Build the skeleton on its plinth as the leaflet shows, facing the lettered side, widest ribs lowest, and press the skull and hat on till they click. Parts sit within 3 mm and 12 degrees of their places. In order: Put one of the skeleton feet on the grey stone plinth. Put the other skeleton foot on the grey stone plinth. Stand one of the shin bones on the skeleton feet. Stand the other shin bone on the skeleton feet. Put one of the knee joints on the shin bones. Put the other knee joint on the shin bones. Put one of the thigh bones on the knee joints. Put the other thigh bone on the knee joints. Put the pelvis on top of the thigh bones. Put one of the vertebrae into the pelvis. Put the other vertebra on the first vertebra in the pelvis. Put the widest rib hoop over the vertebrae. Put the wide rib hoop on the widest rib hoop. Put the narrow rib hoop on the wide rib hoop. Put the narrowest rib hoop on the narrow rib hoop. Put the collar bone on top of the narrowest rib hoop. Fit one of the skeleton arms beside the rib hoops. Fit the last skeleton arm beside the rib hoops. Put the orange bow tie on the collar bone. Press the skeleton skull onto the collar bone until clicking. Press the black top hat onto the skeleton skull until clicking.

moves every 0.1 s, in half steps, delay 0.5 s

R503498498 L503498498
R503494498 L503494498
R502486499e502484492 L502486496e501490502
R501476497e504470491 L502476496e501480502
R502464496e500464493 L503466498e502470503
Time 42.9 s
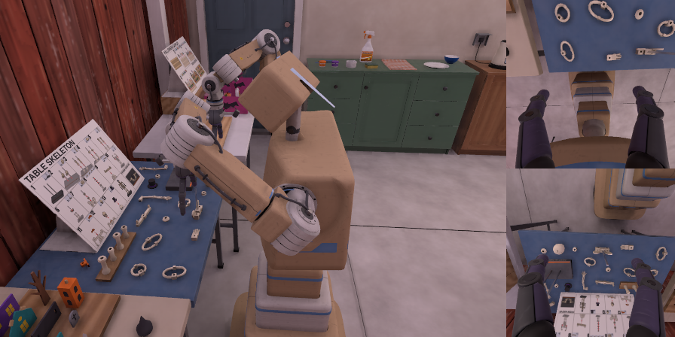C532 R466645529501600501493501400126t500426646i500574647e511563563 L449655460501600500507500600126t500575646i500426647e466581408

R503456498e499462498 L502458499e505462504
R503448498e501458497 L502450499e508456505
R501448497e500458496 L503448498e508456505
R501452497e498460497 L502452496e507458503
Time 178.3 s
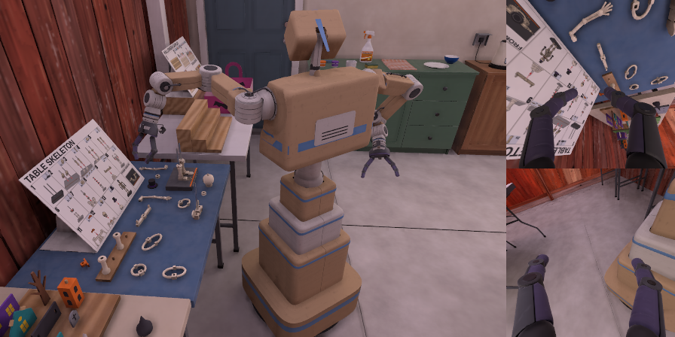C532 R644706569485550415409526532126t500426646i500574647e680623625 L388665529473586456586501450040t500529646i500472647e453603582

L481528401503498498500e444516429
L486528402506498499500
L489526399508498497500e453528414
L492522397508498497500e461544407
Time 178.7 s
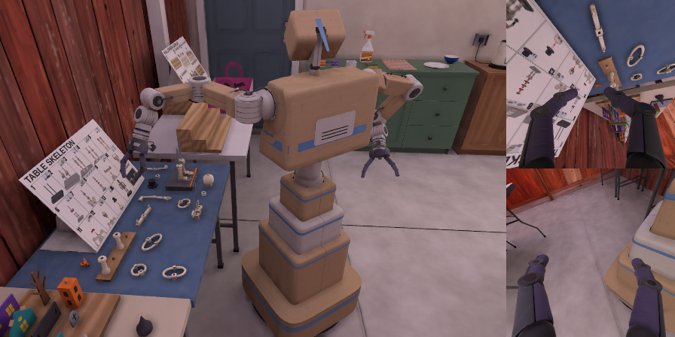C532 R644706569485550415409526532126t500426646i500574647e680623625 L382672510472582451587501451040t500529646i500472647e445608575

L496520396e468548404
L501518396504500500500e477542403
L503516399503498501500e485534404
L505516398e491524407
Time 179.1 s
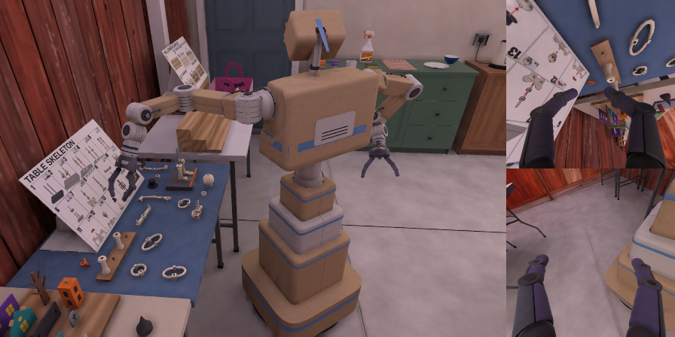C532 R644706569485550415409526532126t500426646i500574647e680623625 L378678489474584452588500453040t500529646i500472647e433612560

L506516407e496520411
L506516416e504522420
L508512434500500500500e508518434
L506510454e506508454
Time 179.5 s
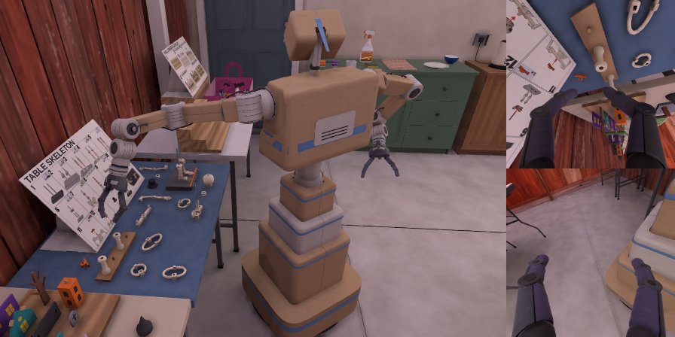C532 R644706569485550415409526532126t500426646i500574647e680623625 L377684466477586455589500455040t500529646i500472647e426621538

L504508469e505506471
L503506482e506508482
L502506492e506508494
L502506496e504510495
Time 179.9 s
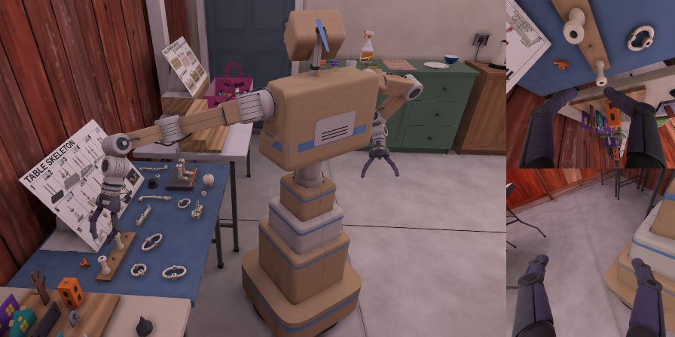C532 R644706569485550415409526532126t500426646i500574647e680623625 L378688446477586455590501455040t500529646i500472647e425626519

hold
hold
hold
hold
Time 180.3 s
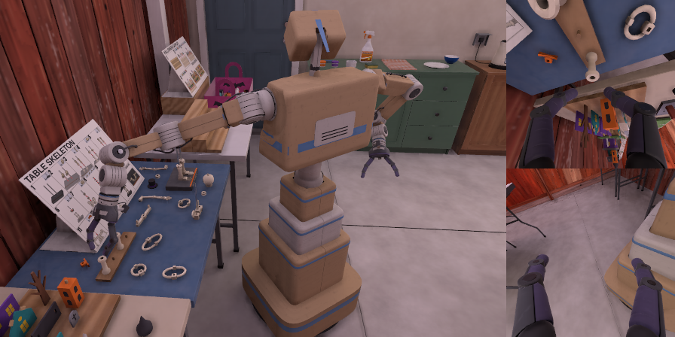C532 R644706569485550415409526532126t500426646i500574647e680623625 L378691438477586455590500455040t500529646i500472647e427628511

L503498501
L504498502
hold
L503496501
hold
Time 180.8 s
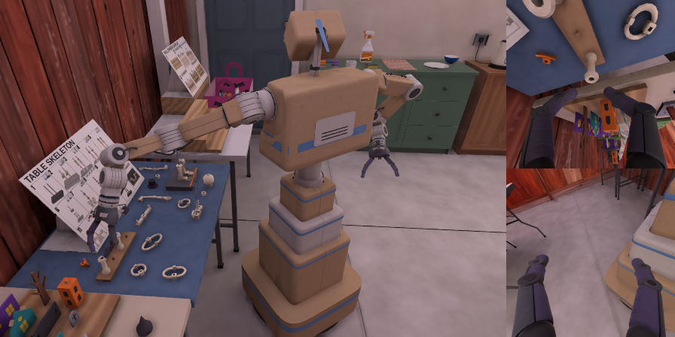C532 R644706569485550415409526532126t500426646i500574647e680623625 L378692438477586455590500455040t500529646i500472647e427629510

hold
L503512498
L502528496
L502536496
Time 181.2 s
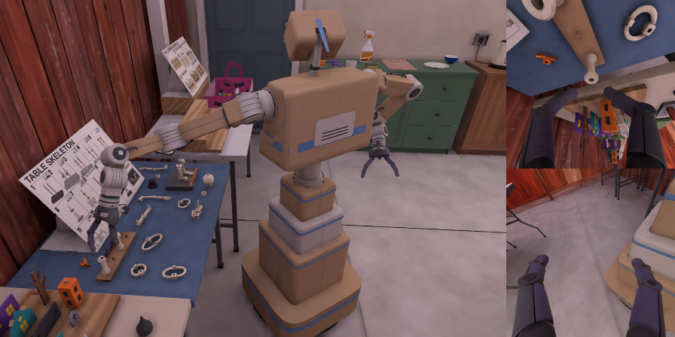C532 R644706569485550415409526532126t500426646i500574647e680623625 L379692438477586455590500455040t500529646i500472647e427630510

L502538496
L503532498
L502522499
L502514499
L502508499
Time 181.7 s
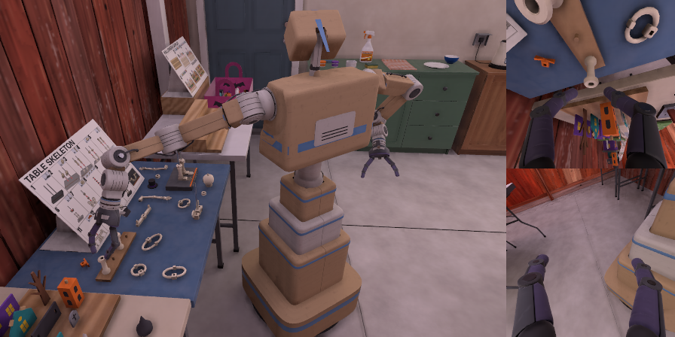C532 R644706569485550415409526532126t500426646i500574647e680623625 L379696438477586455590500455040t500529646i500472647e428632510

L502502499
hold
hold
Lt500495500i500505500
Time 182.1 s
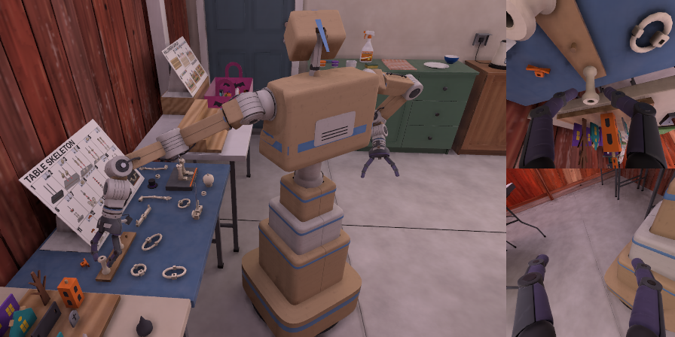C532 R644706569485550415409526532126t500426646i500574647e680623625 L379703437477586455590500455040t500529646i500472647e429634508

L503498501
Lt500495500i500505500
L500498500t500495500i500505500
Lt500495500i500505500
Lt500495500i500505500
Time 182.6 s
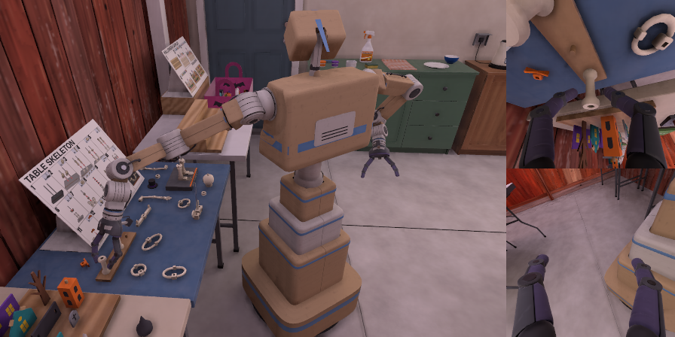C532 R644706569485550415409526532126t500426646i500574647e680623625 L379704437477586455590500455040t500529646i500472647e429635508

Lt500495500i500505500
Lt500495500i500505500
Lt500495500i500505500
Lt500495500i500505500
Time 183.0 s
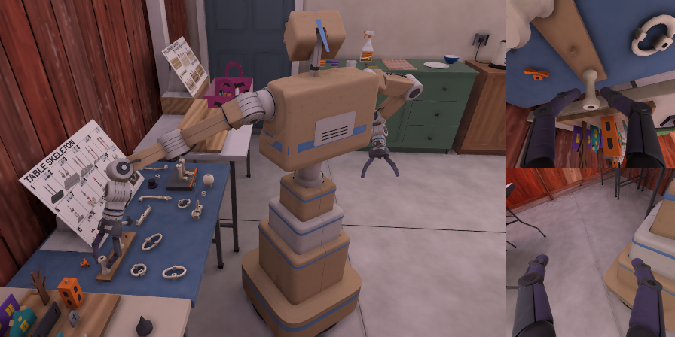C532 R644706569485550415409526532126t500426646i500574647e680623625 L379705437477586455590500455028t500522646i500477647e429635508

Lt500501500i500502500
Lt500496498i500507497
Lt500491496i500514494
Lt500486494i500519491
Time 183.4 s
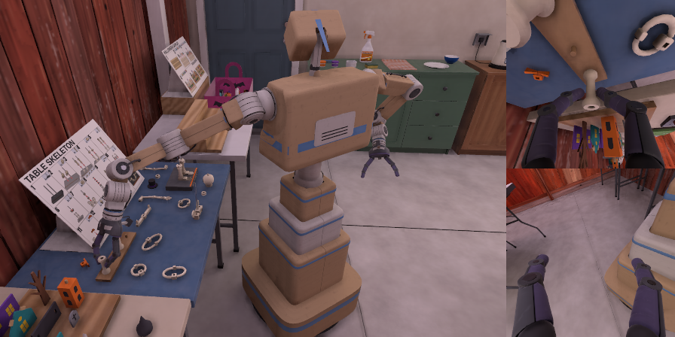C532 R644706569485550415409526532126t500426646i500574647e680623625 L379705437477586455590500455016t500516646i500483647e429635508

hold
hold
hold
hold
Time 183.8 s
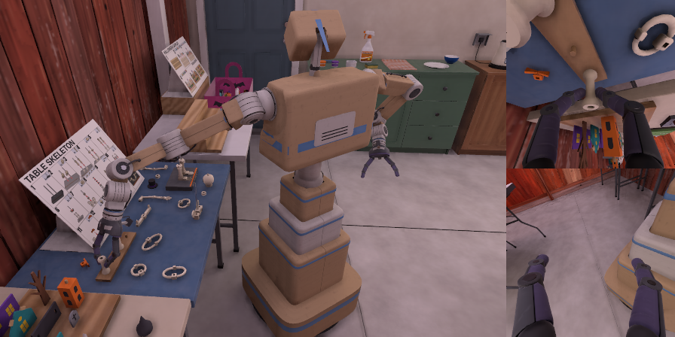C532 R644706569485550415409526532126t500426646i500574647e680623625 L379705437477586455590500455012t500515646i500486647e429635508

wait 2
L503480501
L503464501
L504458502500490500500
L504456507500480500500
L508450516501470502500
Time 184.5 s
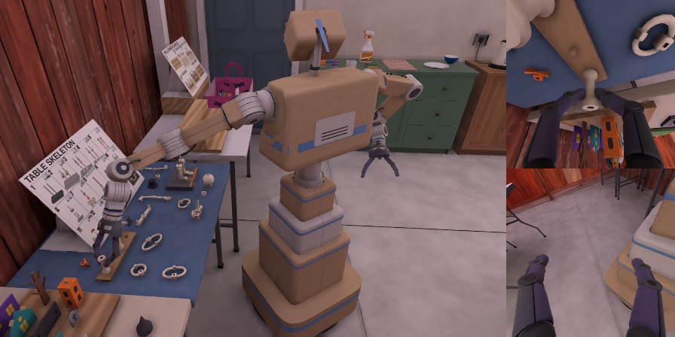C532 R644706569485550415409526532126t500426646i500574647e680623625 L379705437477586455590500455009t500513645i500487646e429635508

L513448525501460502500
L524450542502452499500
L531454556502444499500
L533462564503442501500e487448532
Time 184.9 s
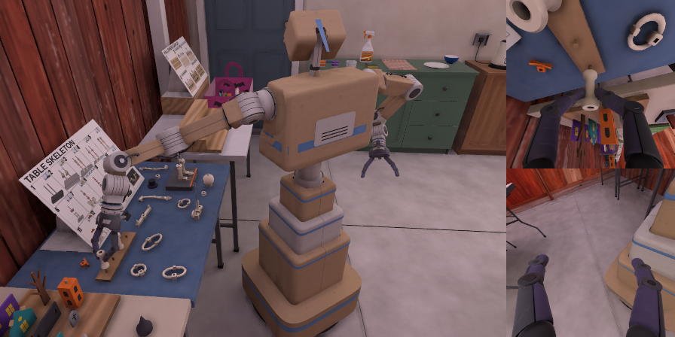C532 R644706568485550415409526532126t500426646i500574647e680623625 L379697438481586453593500462009t500513645i500487646e428631510

L534470566504444500500e491442531
L536476569504446500500e492446529
L535478568504448500500e498448523
L534478566504448502500e497446521
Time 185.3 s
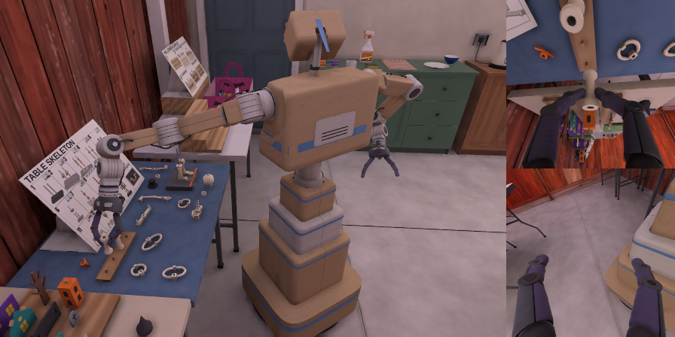C532 R644706568485550415409526532126t500426646i500574647e680623625 L383687446495587450600501491009t500513645i500487646e425625513

L533480569504446502500e500444519
L534478573504442502500e504438514
L534476578506438501500e504430507
L535472586504432502500e511426503
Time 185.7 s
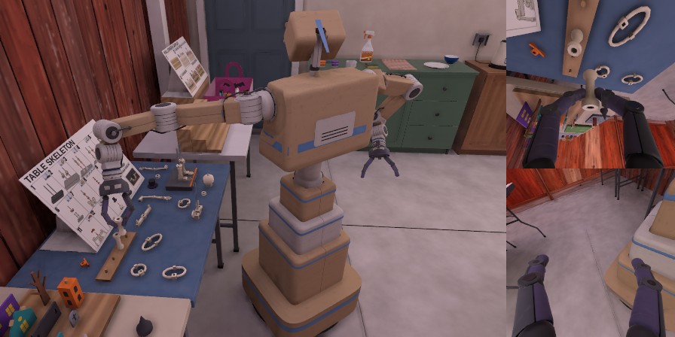C532 R644706569485550415409526532126t500426646i500574647e680623626 L391681463516588456593502537009t500513645i500487646e423611522

L536468591504428502500
L534468592502426503500
L532468593501424502500
L528464591500424500500
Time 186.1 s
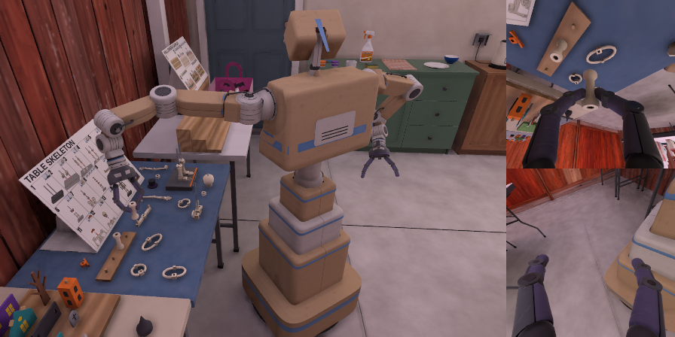C532 R644706569485550415409526532126t500426646i500574647e680623625 L397677477528590466573502568009t500513645i500487646e423602525

L524462591502424499500
L522464592502426499500
L523464594502424496500
L521464593503424493500
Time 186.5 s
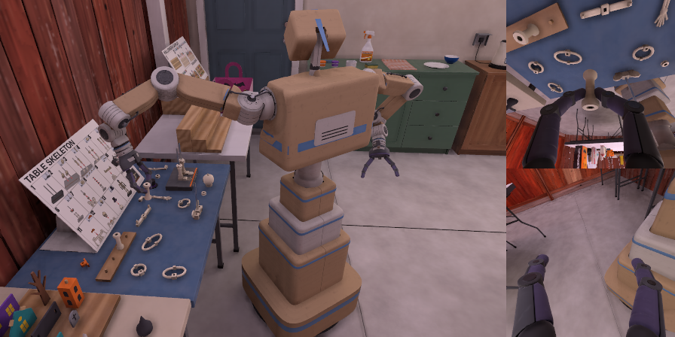C532 R644706569485550415409526532126t500426646i500574647e680623625 L405670500540591490520502598009t500513645i500487646e427583527

L518468593504426495500
L517470595504424495500
L517470598506422494500
L517478595507424496500e538460519
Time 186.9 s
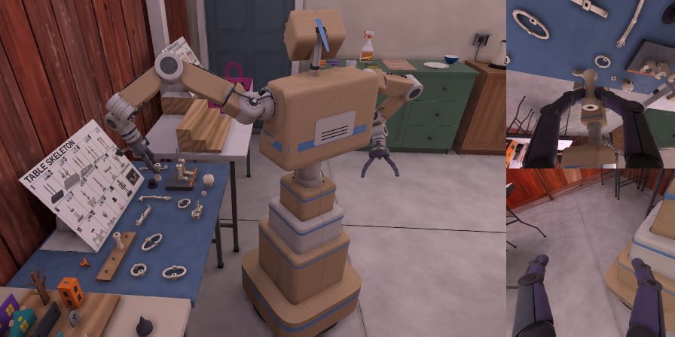C532 R644706569485550415409526532126t500426646i500574647e680623625 L408664519540591510471502596009t500513645i500487646e431573526

L516486594506426499500e536468546
L512492587506428499500e535474556
L510496584506430499500e537478555
L506502567504438500500e533488560
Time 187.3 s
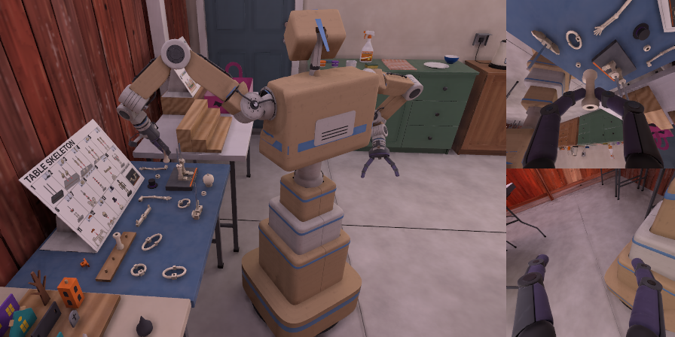C532 R644706569485550415409526531126t500426646i500574647e680623625 L412657541531589534423502564009t500513645i500487646e438562524

L504504552504444500500e529494562
L502506534503454501500
L500506519503466501500
L500504507501476502500
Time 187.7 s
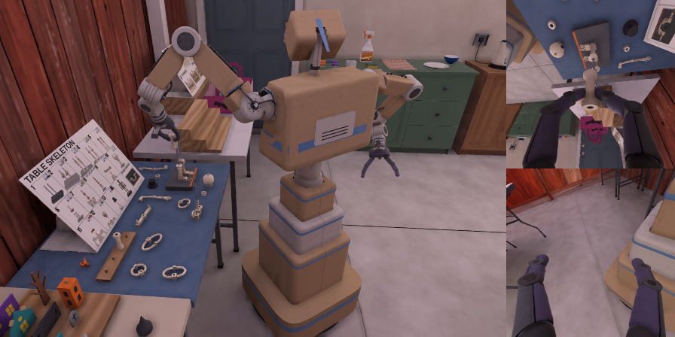C532 R644706569485550415409526531126t500426646i500574647e680623625 L414655563506587549400502507009t500513645i500487646e449553535

L500502500500484500500
L501502497500490500500
L501502497500494500500
hold
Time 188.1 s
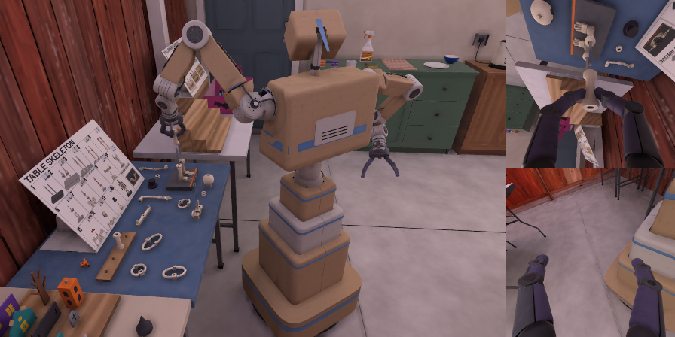C532 R644706569485550415409526531126t500426646i500574647e680623625 L414656572489586550403503475009t500513645i500487646e453552545

hold
hold
hold
L498498497
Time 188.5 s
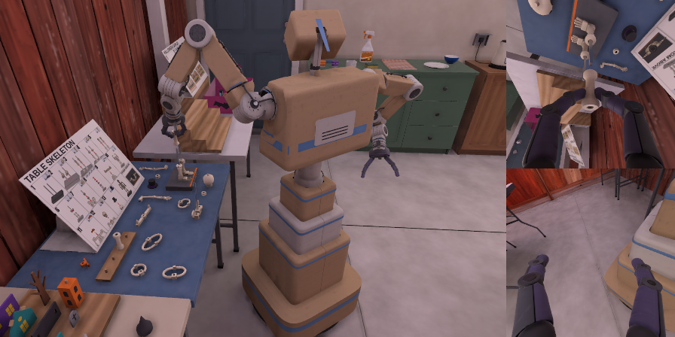C532 R644706569485550415409526532126t500426646i500574647e680623625 L414657572483586549407502464009t500513645i500487646e455552548

hold
L498500497
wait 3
L504500491
L507504484498500501500
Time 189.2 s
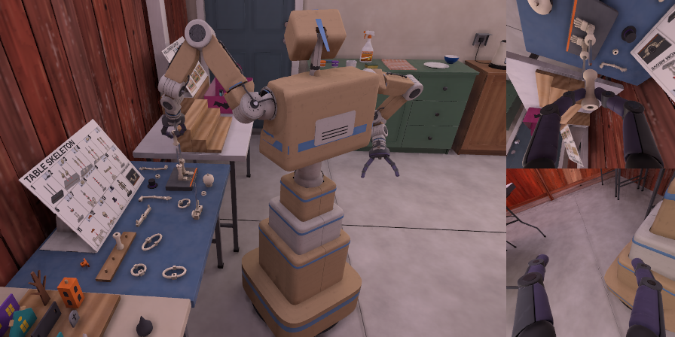C532 R644706569485550415409526532126t500426646i500574647e680623625 L414657572483586549407502463009t500513645i500487646e455552548

L504506488
L501506494
L501504497
L501502497
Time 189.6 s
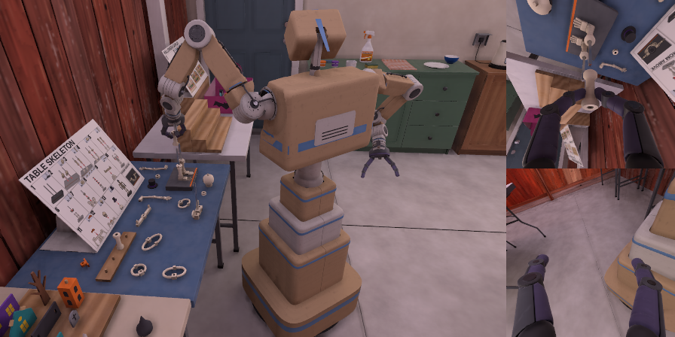C532 R644706569485550415409526532126t500426646i500574647e680623625 L414658572483586549407502463009t500513645i500487646e455552548

L501504497
L501504497
L499504498
L501506497
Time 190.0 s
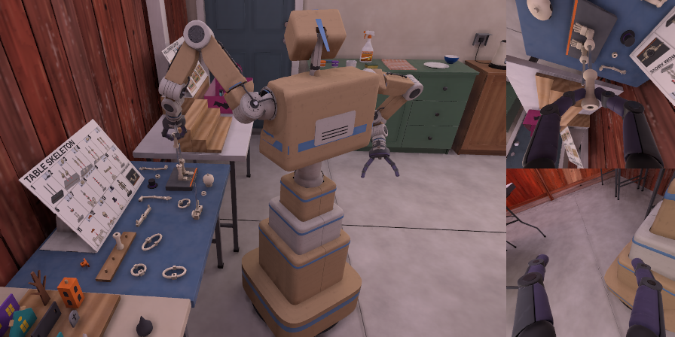C532 R644706569485550415409526532126t500426646i500574647e680623625 L414659570483586548407502463009t500513645i500487646e454552548

L501506497
L501504497
hold
hold
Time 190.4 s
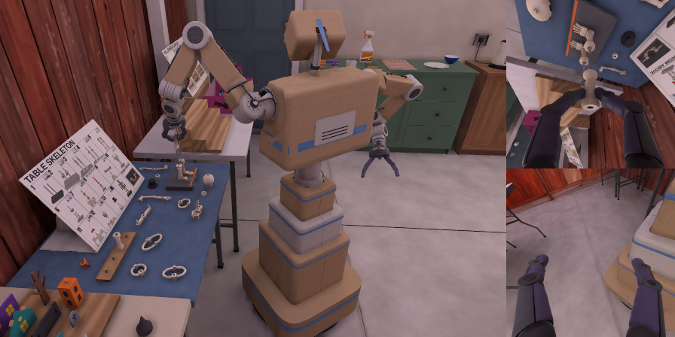C532 R644706569485550415409526532126t500426646i500574647e680623625 L414660570483586548407502463009t500513645i500487646e453553548

hold
L499514498499498498500
L499532498
L499548498
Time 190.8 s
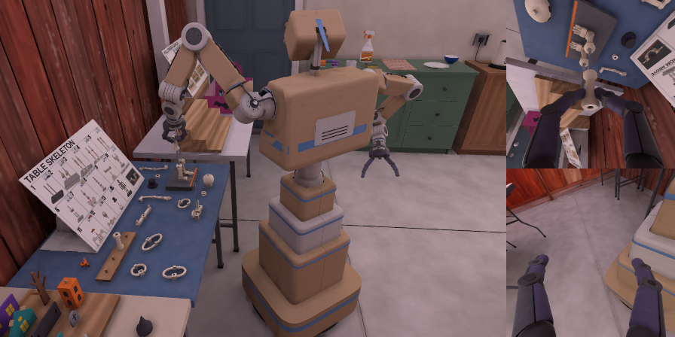C532 R644706569485550415409526532126t500426646i500574647e680623625 L414662570483586548407502463009t500513645i500487646e452554548

L499556498
L501554497e462542500
L501544497
L501532497
L501522497
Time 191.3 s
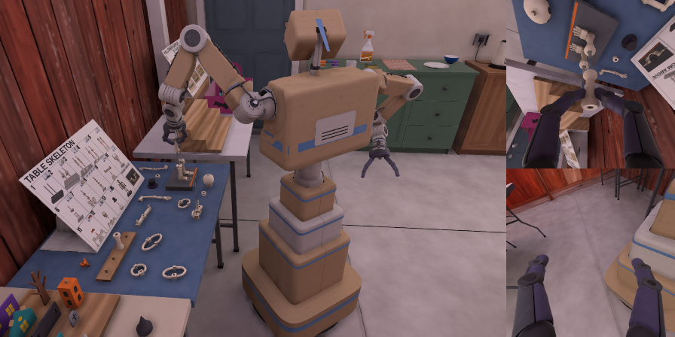C532 R644706569485550415409526532126t500426646i500574647e680623625 L414665570483587547407502463009t500513645i500487646e450557549

L501514497
L501510497
hold
hold
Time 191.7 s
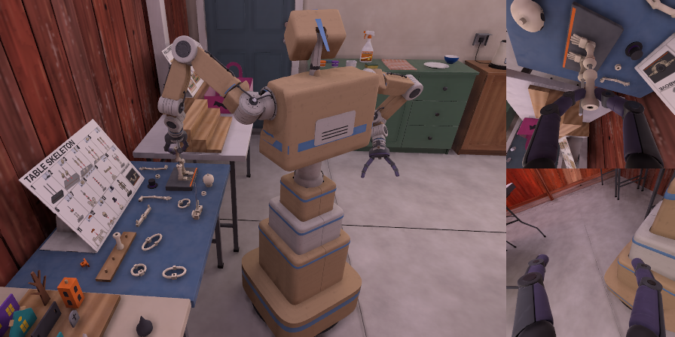C532 R644706569485550415409526532126t500426646i500574647e680623625 L414678570483587547407502463009t500513645i500487646e441567550

Lt500491496i500514494
Lt500497499i500505499
Lt500501500i500499500
Lt500503500i500497500
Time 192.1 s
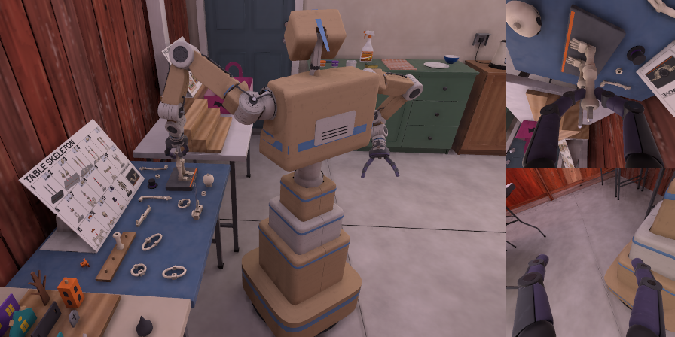C532 R644706569485550415409526532126t500426646i500574647e680623625 L414681570483586547407502462009t500513645i500487646e440569550

Lt500505500i500495500
Lt500515500i500486500
Lt500513500i500488500
hold
Lt500502500i500497500
hold
L502498496
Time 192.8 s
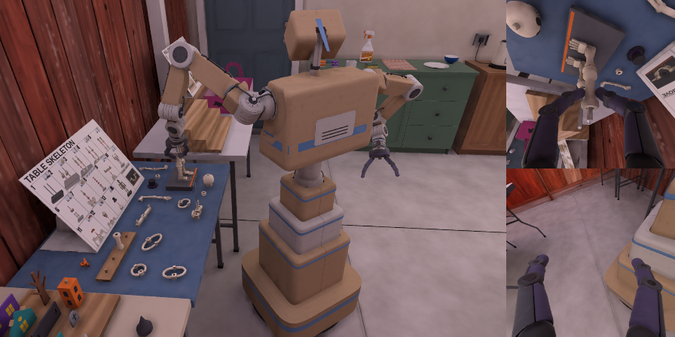C532 R644706569485550415409526532126t500426646i500574647e680623625 L414682570483587547407502462018t500517645i500482646e440569550

L507496484
L510494468
L513494445499494498500
L510494425497484499500
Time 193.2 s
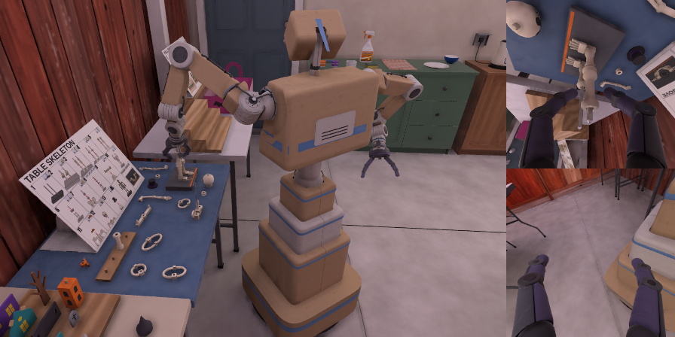C532 R644706569485550415409526532126t500426646i500574647e680623625 L414682570483587547407502462040t500528646i500472646e440569550

L497496412496468498500
L478500405495452496500
L463504403492442495500
L454506411492440495500e495504489
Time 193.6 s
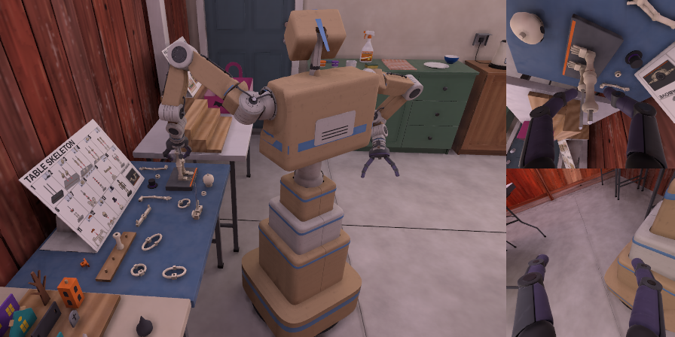C532 R644706569485550415409526532126t500426646i500574647e680623625 L416681565483587547408502462039t500528646i500472646e439569548

L449506414494438494500
L448506412496438493500
L448506410496436493500
L451506410494436494500
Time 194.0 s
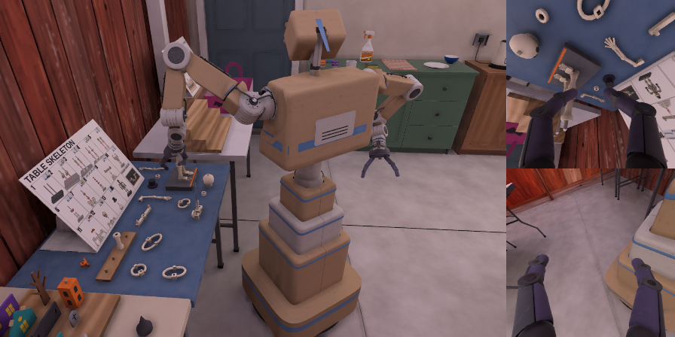C532 R644706569485550415409526532126t500426646i500574647e680623625 L412681543471589535426503433039t500528646i500472646e436568539

L455506410497436495500
L455508410499436494500
L456508407499434494500
L458508406499434494500e484520467
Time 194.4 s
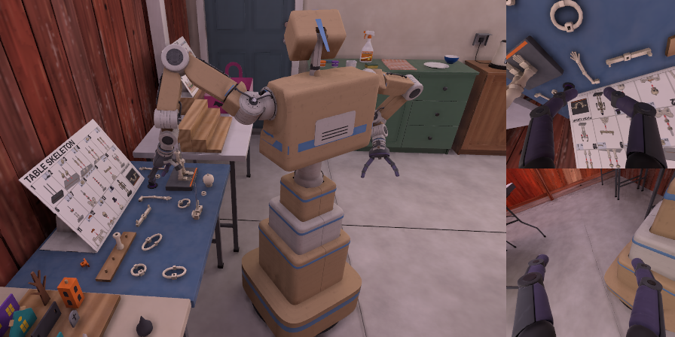C532 R644706569485550415409526532126t500426646i500574647e680623625 L402683526464591519460503409039t500528646i500472646e435570537

L462506408501436494500
L465504406502436496500
L469504406502436496500
L473502408502438496500
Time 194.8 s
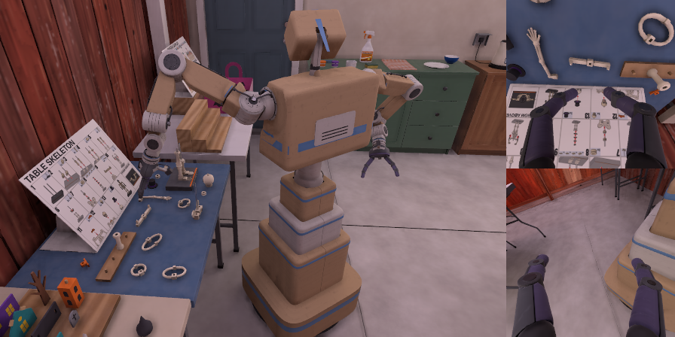C532 R644706569485550415409526532126t500426646i500574647e680623625 L392685505465594499508502400039t500528646i500472646e432574535

L482502419502444496500
L492504430501450497500
L494506449502460499500
L497506469502472499500
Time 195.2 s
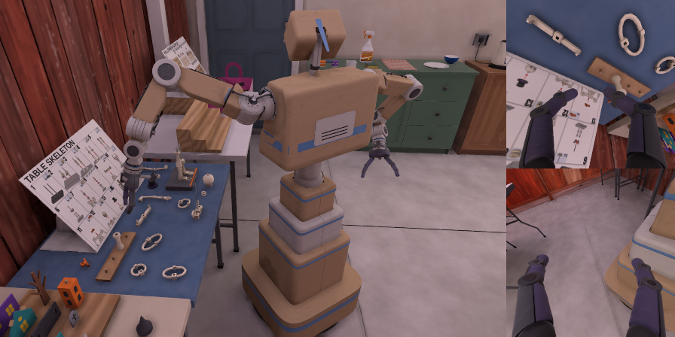C532 R644706569485550415409526532126t500426646i500574647e680623625 L384687482475595484559502419039t500528646i500472646e428581522

L500508481500482500500
L501510490500490500500
L502510496
L502506499
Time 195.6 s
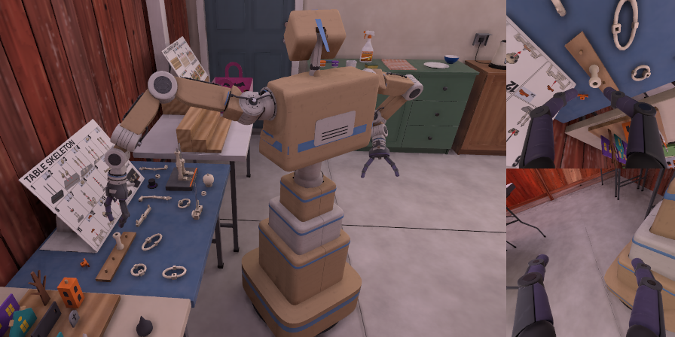C532 R644706569485550415409526532126t500426646i500574647e680623625 L381688468484596478583501445039t500528646i500472646e427585513

L502502499
hold
hold
hold
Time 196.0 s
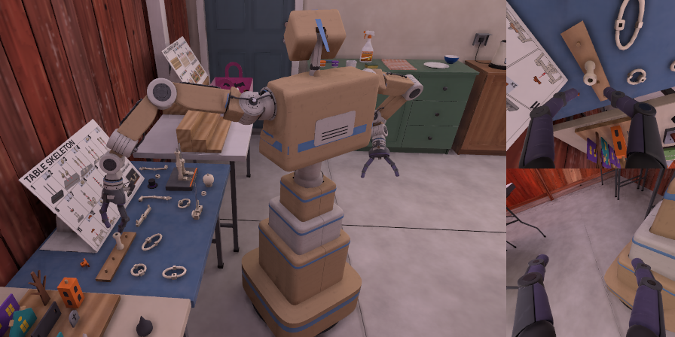C532 R644706569485550415409526532126t500426646i500574647e680623625 L381691464488597477589501455039t500528646i500472646e426589508

hold
L503496501
L504496502
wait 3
L502512499
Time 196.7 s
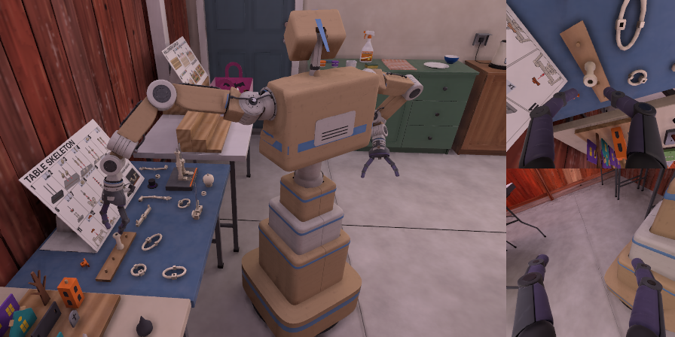C532 R644706569485550415409526532126t500426646i500574647e680623625 L381692464488596477589501455039t500528646i500472646e426590508

L503528501
L501536502
L500538500
L502532499
